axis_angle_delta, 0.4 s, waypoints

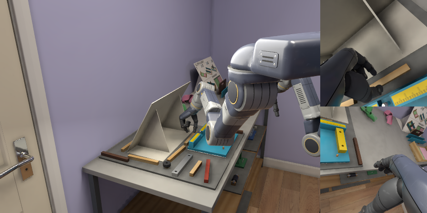R 419 -186 186, 0 0 -100, 100 0 0, 96, tips 15 -12 123, 21 106 124, 4 106 125, -13 107 122, -28 104 102. L 624 101 60, -12 -11 -99, -74 -65 17, 12, tips 15 -27 125, 15 -66 125, 7 -44 74, -10 -40 66, -21 -39 59. Base. Camera -435 667 596, 88 -34 -32, -37 -93 -4

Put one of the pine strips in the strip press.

right position: 0.0 0.0 0.0
left position: -0.3 -0.3 -3.7; rotation: 0.26 -0.05 0.96 0.5; thumb: 0.0 0.0 0.0; index: 0.0 -0.1 0.1; middle: 0.0 0.0 0.0; ring: 0.0 0.0 0.0; little: 0.0 0.0 0.0
base: 0.0 0.0 0.0
